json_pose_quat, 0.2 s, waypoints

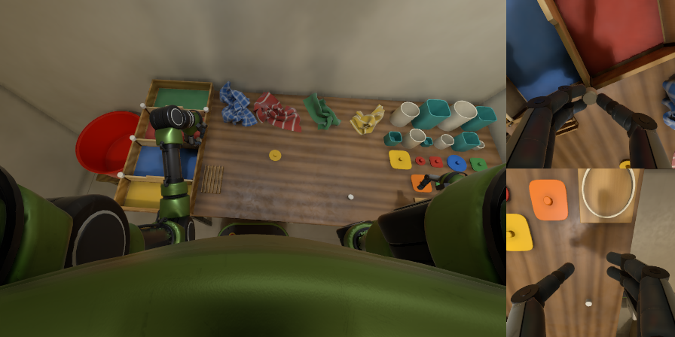R 259 -610 126, 0 0 -100, -100 -2 0, 45, tips 0 -32 146, 12 30 147, -12 30 147. L 508 225 94, 0 3 -100, 83 -56 -2, 12, tips 0 16 145, 12 -15 146, -12 -12 146. Base. Head 0 69. Camera 88 -1 836, 36 0 -93, 0 -100 0
{"right": {"position": [0.259, -0.610, 0.126], "rotation": [0.002, -0.713, 0.701, 0.000], "gripper": 0.045, "thumb": [0.000, -0.032, 0.146], "index": [0.012, 0.030, 0.147], "middle": [-0.012, 0.030, 0.147]}, "left": {"position": [0.508, 0.225, 0.094], "rotation": [0.013, -0.884, -0.468, -0.008], "gripper": 0.012, "thumb": [0.000, 0.016, 0.145], "index": [0.012, -0.015, 0.146], "middle": [-0.012, -0.012, 0.146]}, "base": [0.000, 0.000, 0.000], "head": [0.000, 1.200]}

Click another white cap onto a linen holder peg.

{"left": {"position": [0.508, 0.224, 0.092], "gripper": 0.000, "thumb": [0.000, 0.009, 0.142], "index": [0.012, -0.008, 0.144], "middle": [-0.012, -0.007, 0.145]}, "head": [0.000, 1.199]}
